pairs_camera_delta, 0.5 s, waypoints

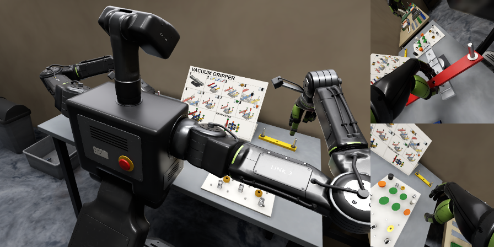R 360 13 767, -6 84 53, 44 -46 77, 45, tips 15 17 124, 24 77 126, 6 77 126, -10 40 66, -22 39 59. L -182 -58 1021, -6 84 53, -89 -28 34, 25, tips 16 -26 124, 24 -66 126, 6 -66 125, -10 -43 56, -22 -41 51. Base. Camera 660, 6 -85 -53

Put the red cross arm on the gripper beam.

R: position x=+0 y=+0 z=+0 grip=+1 thumb thumb_x=+0 thumb_y=+0 thumb_z=+0 index index_x=+0 index_y=+0 index_z=+0 middle middle_x=+0 middle_y=-1 middle_z=+0 ring ring_x=+0 ring_y=+0 ring_z=+0 little little_x=+0 little_y=+0 little_z=-1 | L: position x=-1 y=+11 z=+7 rotation rx=-0.1 ry=-0.2 rz=+0.0 grip=-15 thumb thumb_x=+1 thumb_y=-21 thumb_z=-6 index index_x=-2 index_y=+12 index_z=-3 middle middle_x=-1 middle_y=+11 middle_z=-4 ring ring_x=+0 ring_y=+1 ring_z=+0 little little_x=+1 little_y=+0 little_z=+0 | base forward=+0 left=+0 turn_left=+0.0
